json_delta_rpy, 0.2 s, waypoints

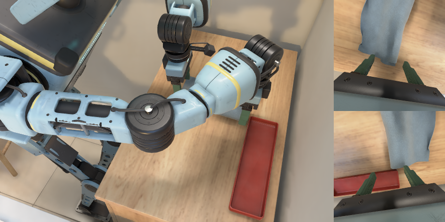R 599 13 73, 0 0 -100, 0 100 0, 77. L 407 53 73, 13 0 -99, -1 -100 0, 79. Base. Camera 538 -565 771, -17 58 -79, 96 27 -1

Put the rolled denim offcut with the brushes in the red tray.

{"right": {"position": {"x": 0.5, "y": 20.2, "z": -3.6}, "rotation": {"roll": 0.0, "pitch": -0.1, "yaw": 0.0}}, "left": {"position": {"x": -5.0, "y": -2.6, "z": -8.7}, "rotation": {"roll": -0.4, "pitch": -0.5, "yaw": 0.0}}}
